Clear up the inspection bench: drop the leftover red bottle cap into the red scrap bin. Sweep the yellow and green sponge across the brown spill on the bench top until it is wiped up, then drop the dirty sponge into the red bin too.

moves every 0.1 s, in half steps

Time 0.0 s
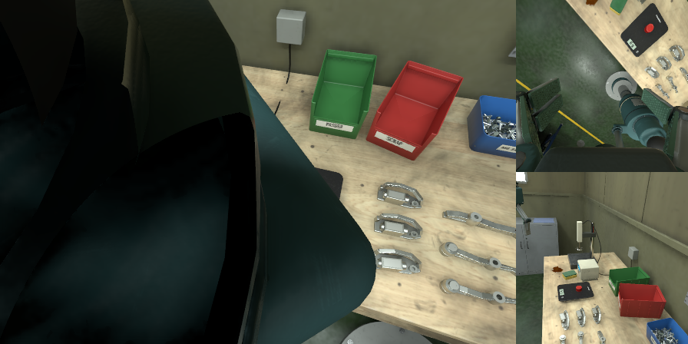C559 R488562255500600500589500545164e633461188

R500500500500500500493
R507510515500504500500
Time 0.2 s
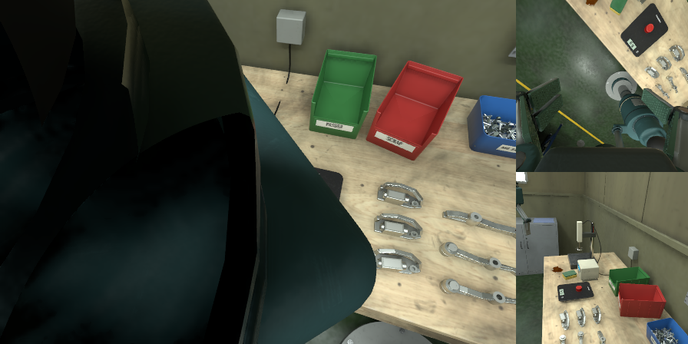C559 R488563255500600500589500545164e633461188

R517526539500508500482
R525542559500512500500
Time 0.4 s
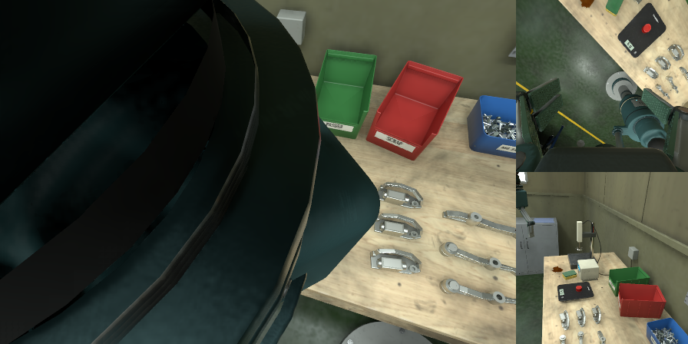C559 R491566261500600500591500541164e632461188

R531550570500516500471
R535552576501518498500
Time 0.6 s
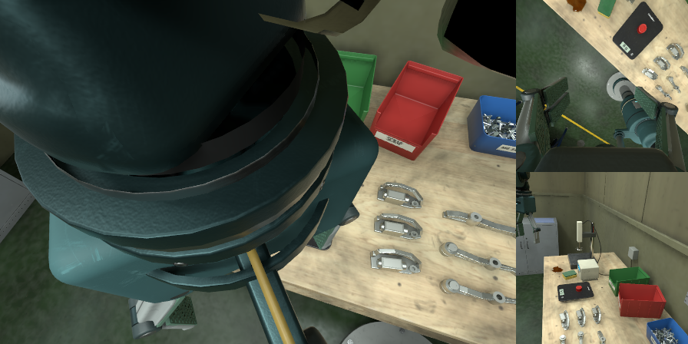C559 R494572269499600499594501535135e630461188

R536554578503518499485
R534554577503518499500
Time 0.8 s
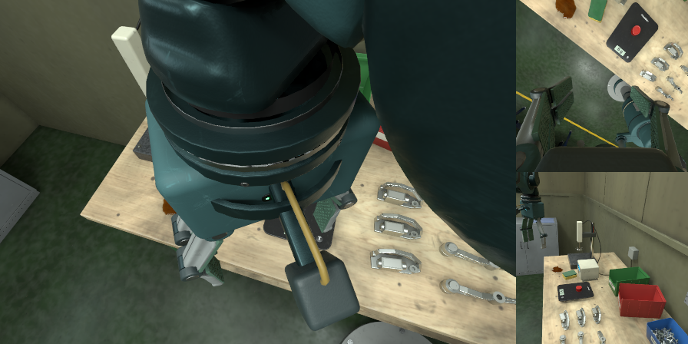C559 R498579278499600499596502528125e627461189

R534556577504518498490
R531556575504518498500
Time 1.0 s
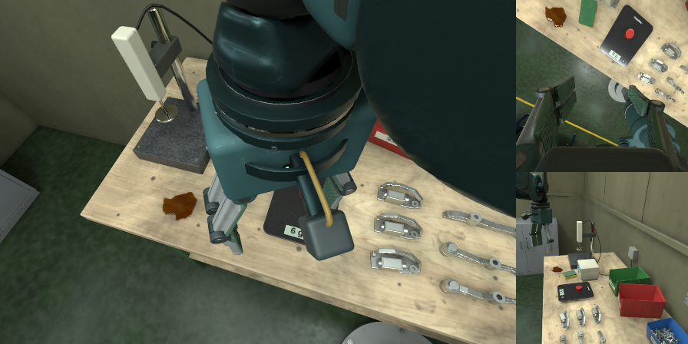C559 R502585286499600498598502522116e623461191

R530556577504516498490
R531558575504516498500
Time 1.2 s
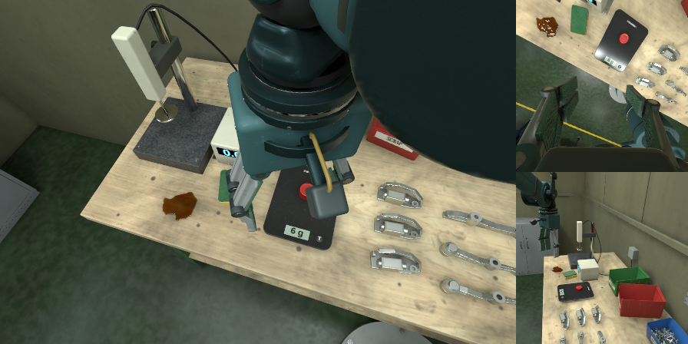C559 R505591295499600498599502515106e619460194

R531560575504518498490
R530562572505518496500
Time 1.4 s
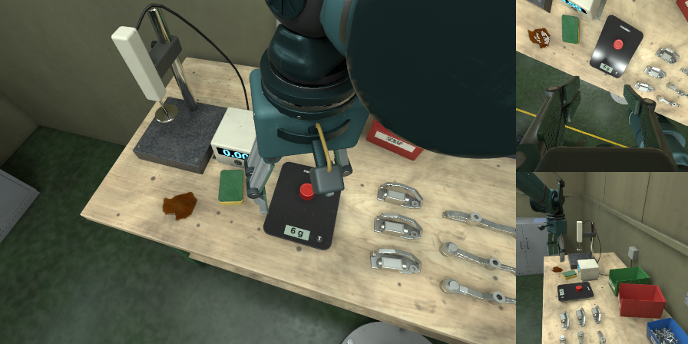C559 R509598303499600499600501508096e614460199

R530566569503516495493
R528570565502514497500
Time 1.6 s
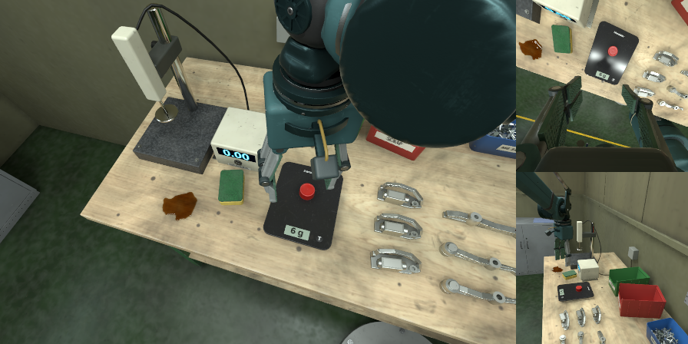C559 R512606311500600498600500503090e609461204

R527574563504514498494
R523576558504514498500
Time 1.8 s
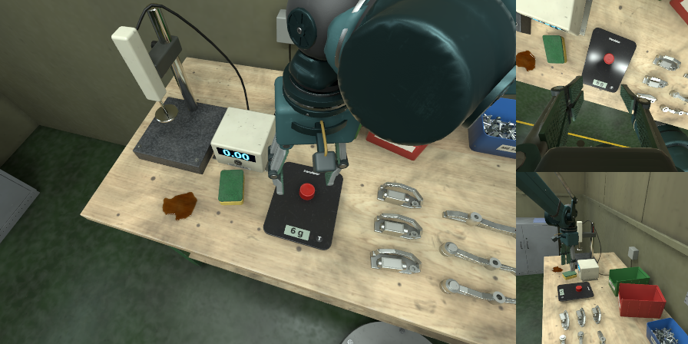C559 R515615317499600499600500497084e605462211

R523578555504514498500
R520582548503512499500
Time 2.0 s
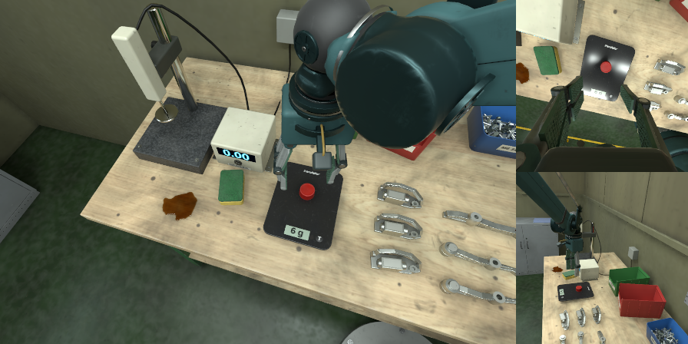C559 R517624323499600499600501492084e600463218

R517584539503510499500
R512574528502508497500
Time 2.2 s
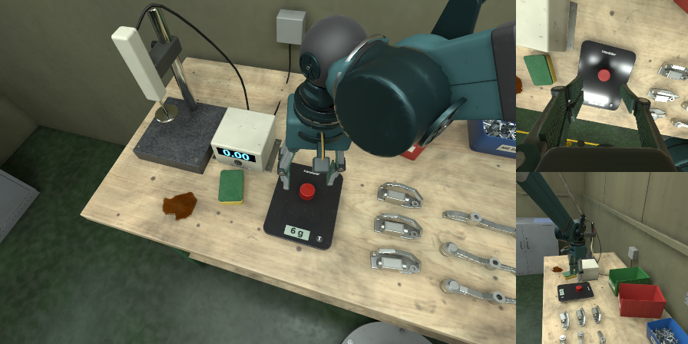C559 R519634327499600499599501488084e596465225

R509556518502506497503
R505530511501502498503
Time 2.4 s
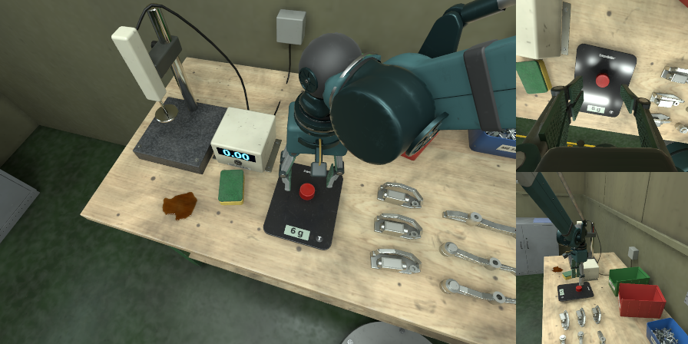C559 R520639329500600500599500486084e593467230

R502510504501500498503
R500500500501500498503
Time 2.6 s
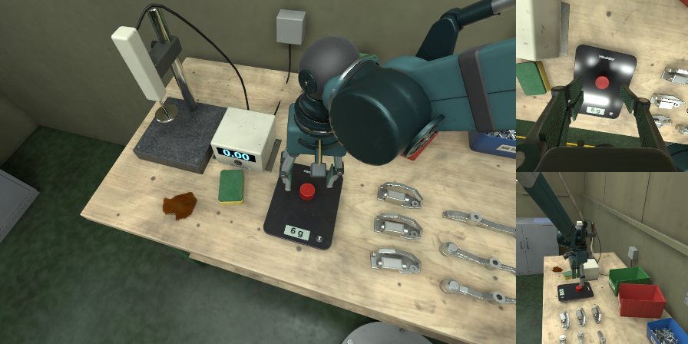C559 R520640329500600500599500486084e592467231

R498500499502500501503
R500500500500500500495
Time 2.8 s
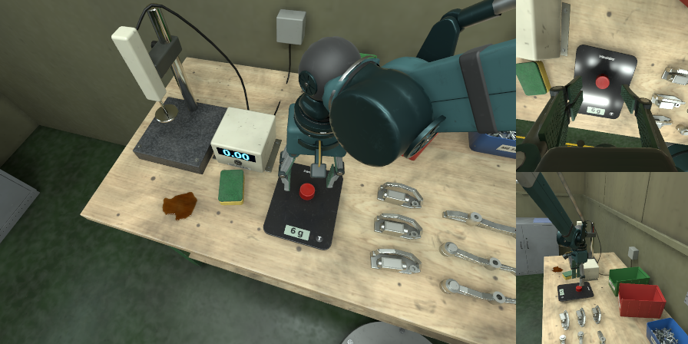C559 R520640329500600500599500486086e592467231

hold
R500500500500500500500
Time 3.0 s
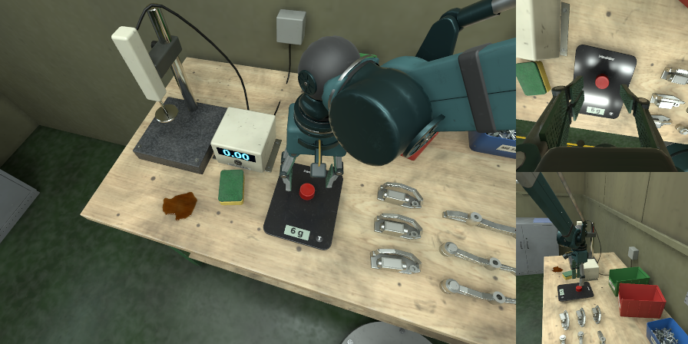C559 R520639329500600500599500486082e592467231

hold
hold
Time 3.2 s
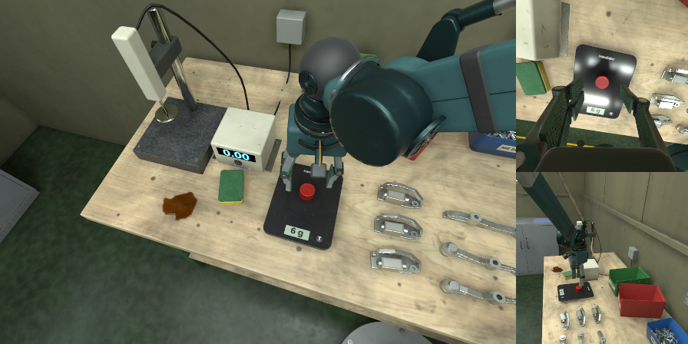C559 R520639329500600500599500486082e592467231

R498520499500500500494
R497542498500500500489
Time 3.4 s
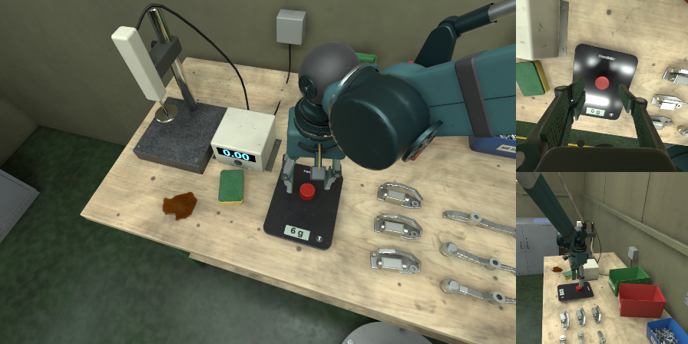C559 R520643329500600500599500486072e591468232

R497552498
R499548497
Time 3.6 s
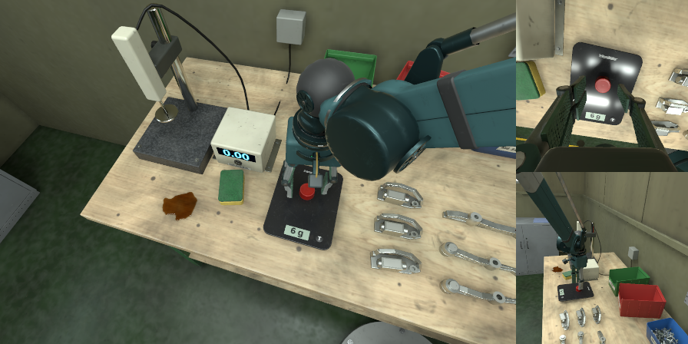C559 R520649329500600500599500486071e588469236

R500538500
R501526498
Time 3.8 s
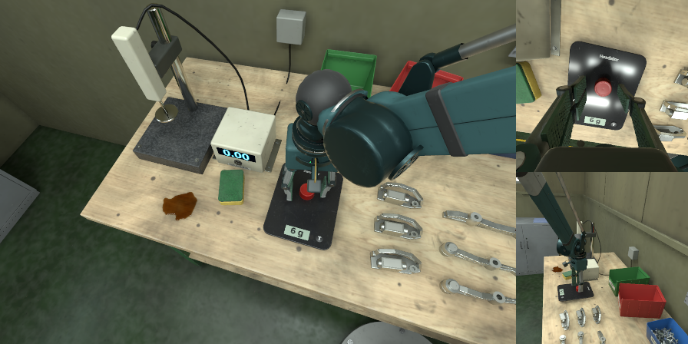C559 R520653329500600500599500486071e586470238

R501512498
R500502500500500500503
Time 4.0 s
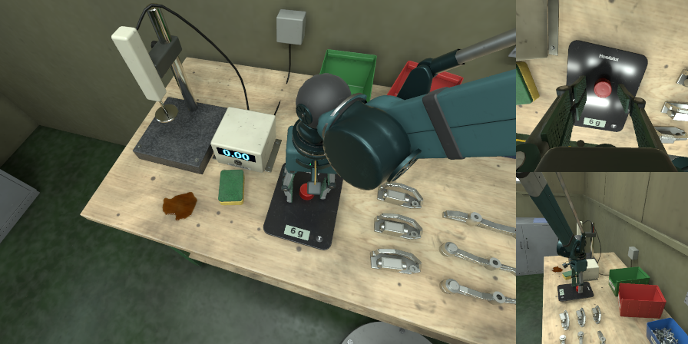C559 R520654328500600500599500486071e585471240

R500500500500500500503
R500500500500500500460
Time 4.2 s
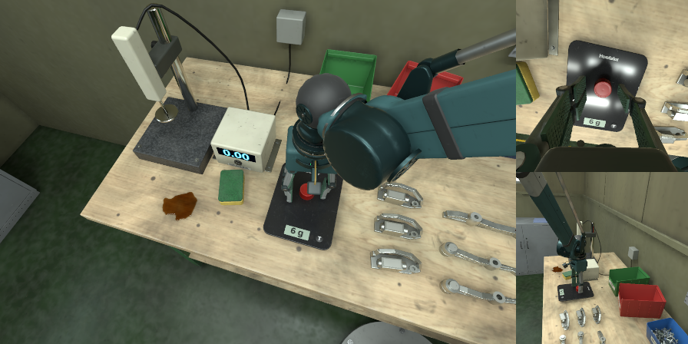C559 R520654328500600500599500486073e585471240

R500500500
hold
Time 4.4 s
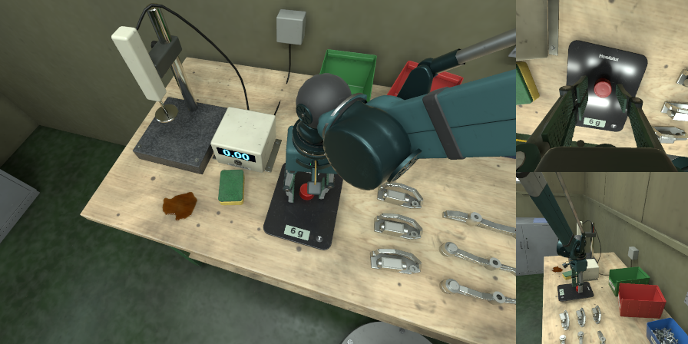C559 R520654328500600500599500486053e585471240

hold
hold
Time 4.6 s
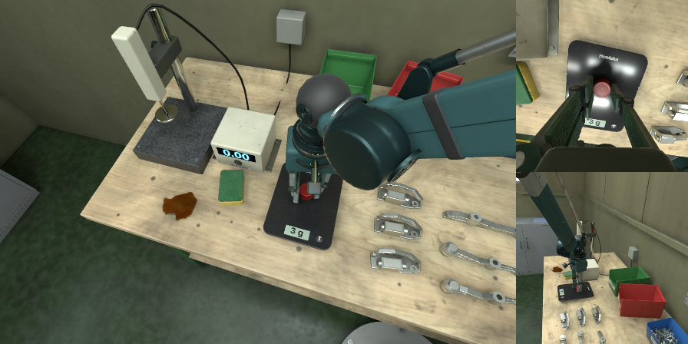C559 R520654328500600500599500486038e585471240

hold
hold
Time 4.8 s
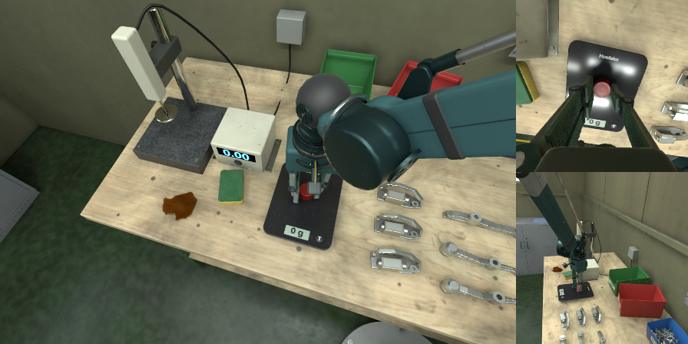C559 R520654328500600500599500486038e585471240

hold
R505468503500502500490
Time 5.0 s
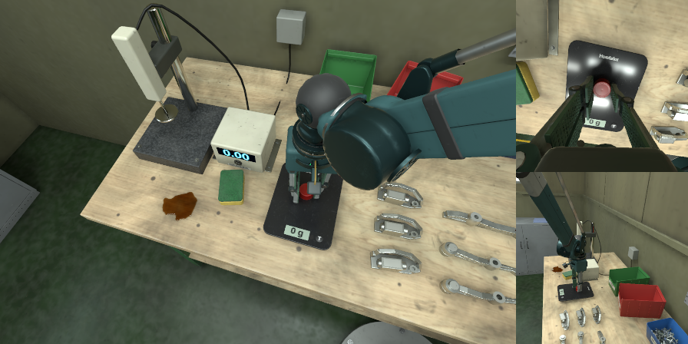C559 R520653329500600500599500486038e585471240

R512432508500504500500
R523410513500506500500
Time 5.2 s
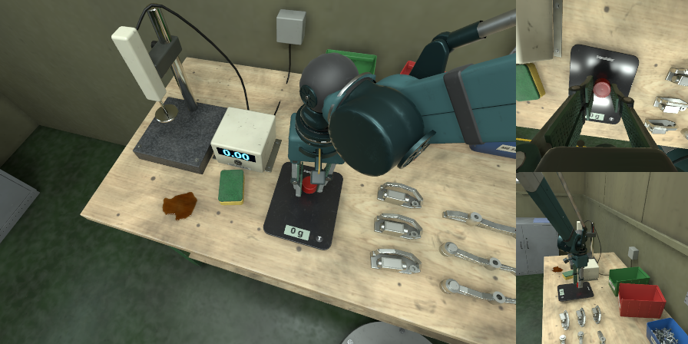C559 R522643330500600500599500484038e589469235

R530404523500506500500
R546408532502508501500
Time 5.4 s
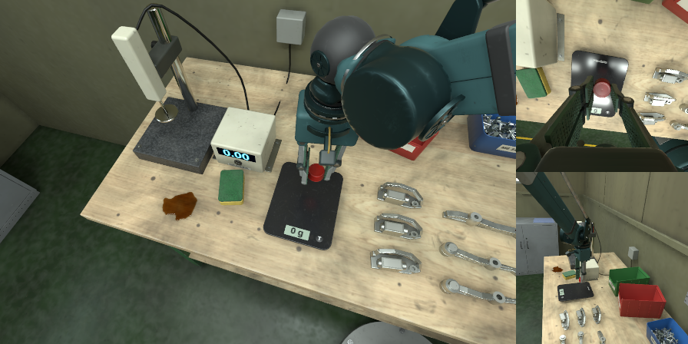C559 R526632333500600499598500482038e595466229

R558422543503512499500
R573442548501516498500
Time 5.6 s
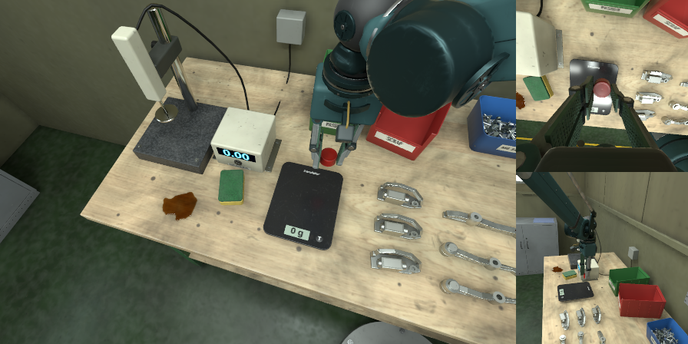C559 R533624337499600499597500477038e600464224

R581462551501516498500
R588478556501516498500
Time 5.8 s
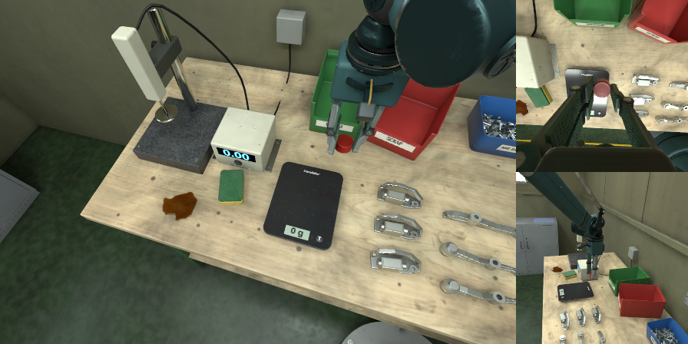C559 R542620343498600499596501471038e603464223

R590488560502518497500
R590496563503518495500
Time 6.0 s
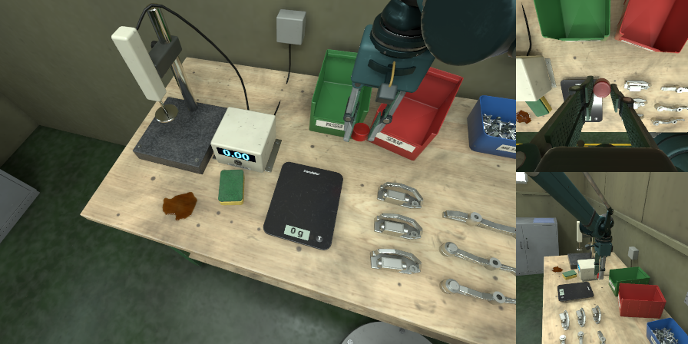C559 R552619350498600498593501464038e605464225

R593500562503518495500
R594502565503518495500
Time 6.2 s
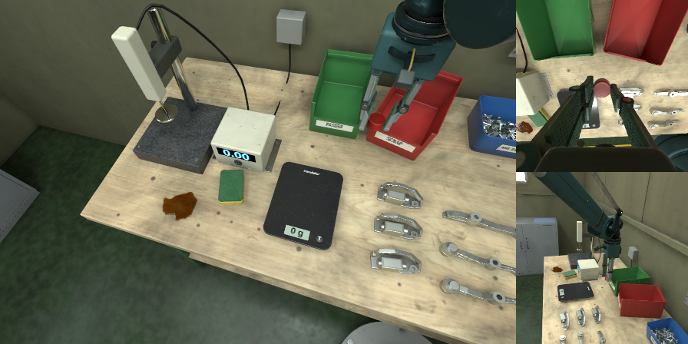C559 R562620357499600499591501457038e607464227

R594504565502516497500
R593504567502516497500
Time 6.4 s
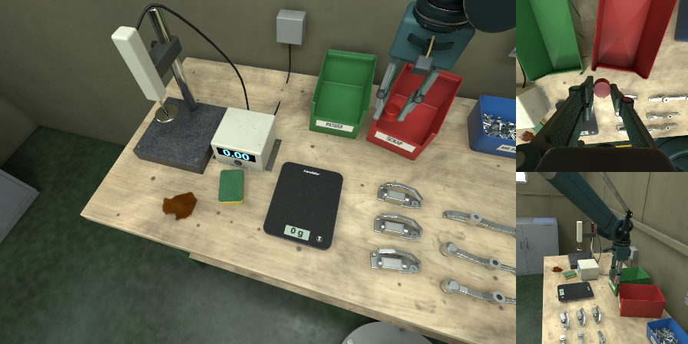C559 R573620364498600499588501452038e608465231

R591506565502518497500
R583524563503516495500
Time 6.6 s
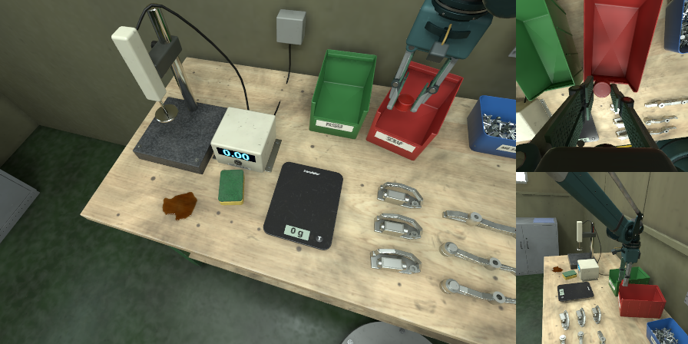C559 R582621371498600499584501446038e610466236

R575548557503514495500
R553572539502510497500
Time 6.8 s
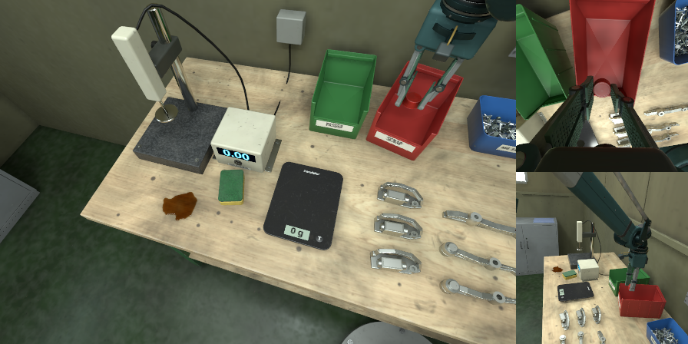C559 R590627377498600499581501442038e611468243

R529588518502506497500
R513580506
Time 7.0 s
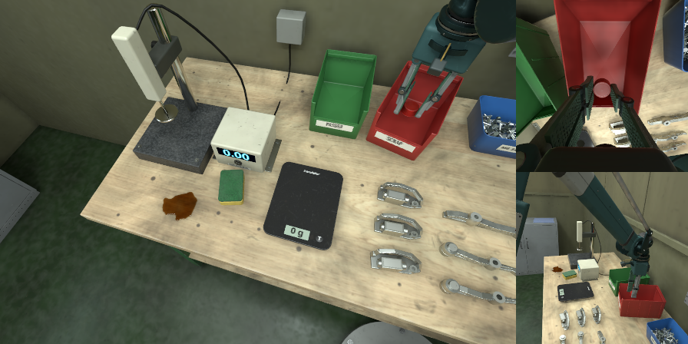C559 R592638378499600500580501441038e611471250

R506556502501500496518
R503528499
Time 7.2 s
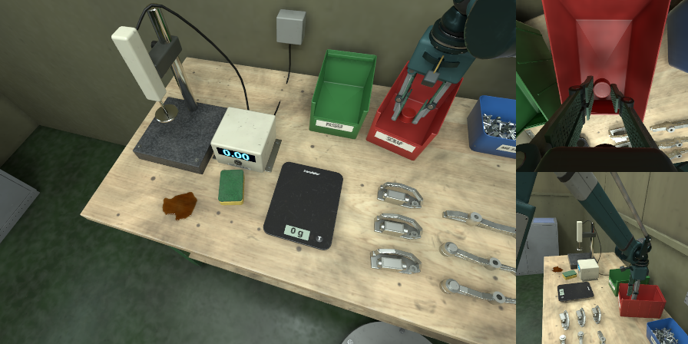C559 R593643378500600500581500441038e610473254

R500508500
hold
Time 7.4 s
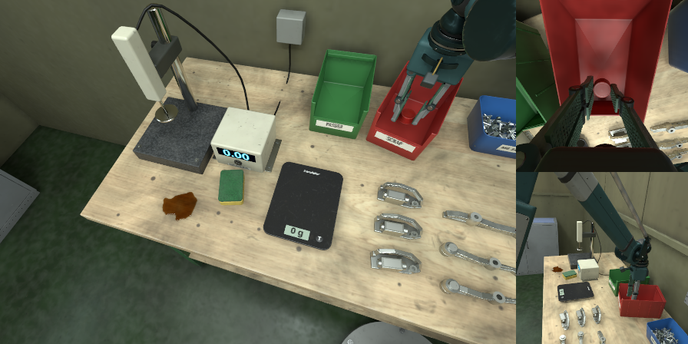C559 R593643378500600500581500441040e610473255

hold
hold
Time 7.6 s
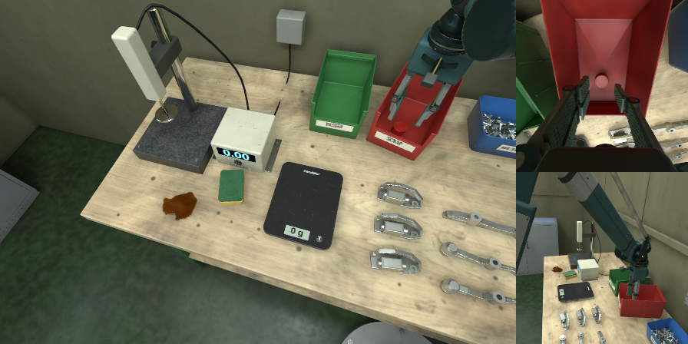C559 R593643378501600500581500441056e610473255

hold
hold
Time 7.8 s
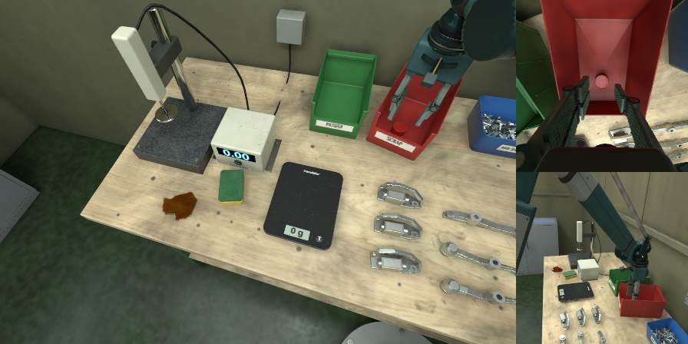C559 R593643378501600500581500441056e610473255

R502470501
R500438500
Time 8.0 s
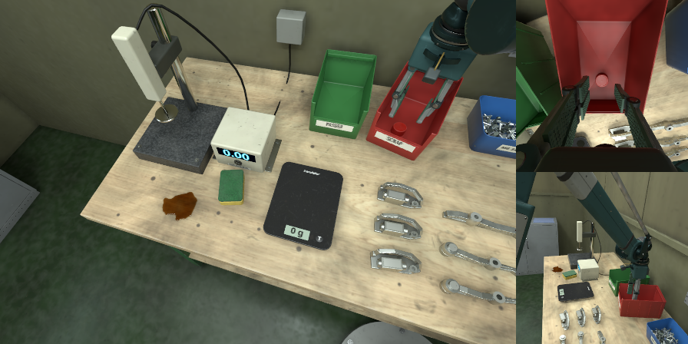C559 R593638379501600500581499441056e610473253

R487416494500498500504
R470414491500496500500
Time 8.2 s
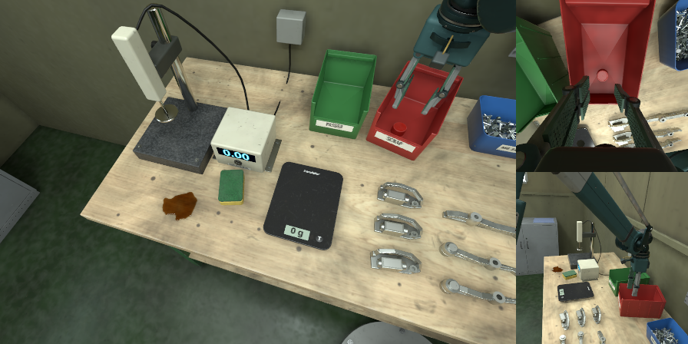C559 R591628378501600500581499442056e610470248

R443432480500492500500
R418460470502486501506
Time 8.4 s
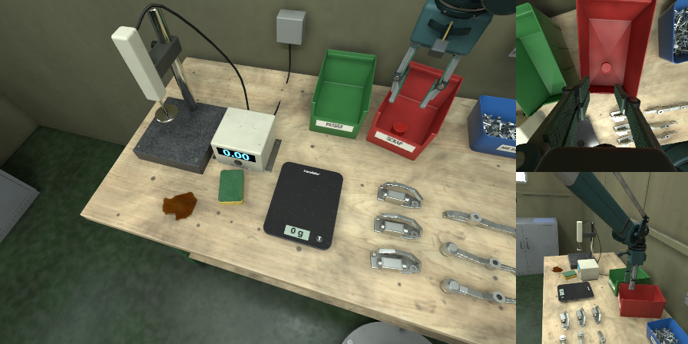C559 R584622375501600500583499445058e610468242

R405484466502484501500
R402496466499484502504
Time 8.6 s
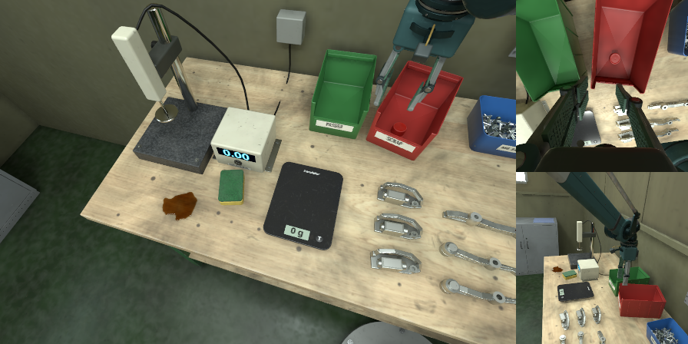C559 R573621371501600500587499450065e608467238

R399498467499484502500
R396496464499484502503
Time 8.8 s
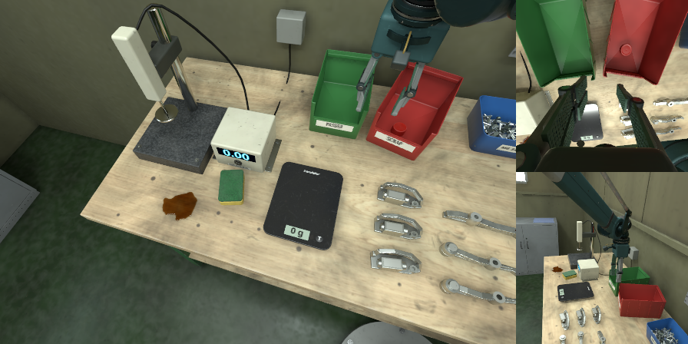C559 R562620367502600500590499456069e605467237

R397496463499484504500
R399500467499484504500
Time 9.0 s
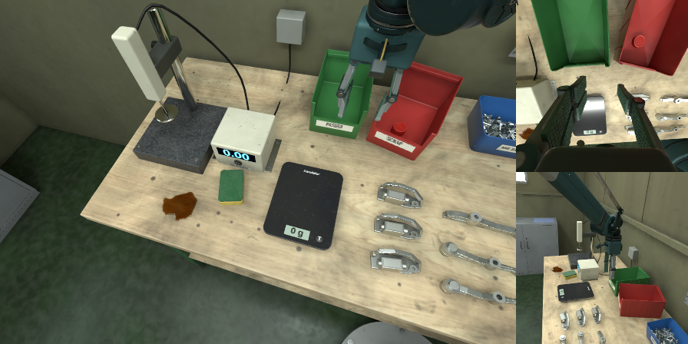C559 R550620364502600501592499461069e602467236

R401500463498484503500
R397502465498484503506
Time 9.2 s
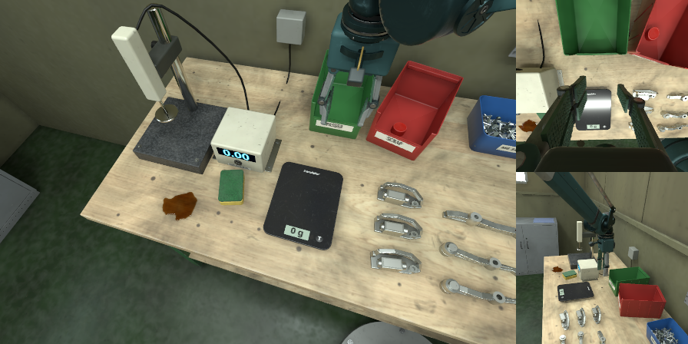C559 R539620360502600500594498467073e599467235

R402502466499484504500
R402504466499484504503
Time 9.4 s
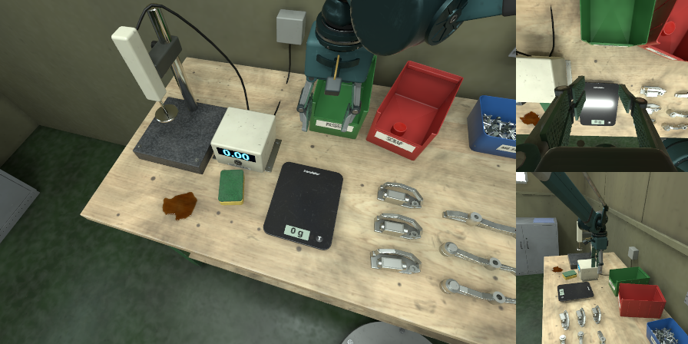C559 R528620356502600501596499473078e596468235

R399504467498484503500
R396504467498484503500
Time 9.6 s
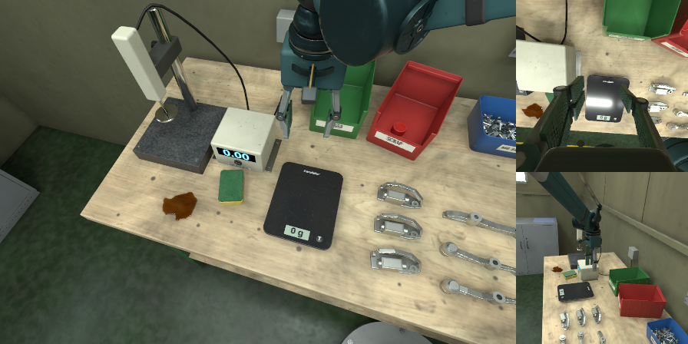C559 R517621352502600500598498479078e593468236

R398504468499484504500
R399504467499484504505
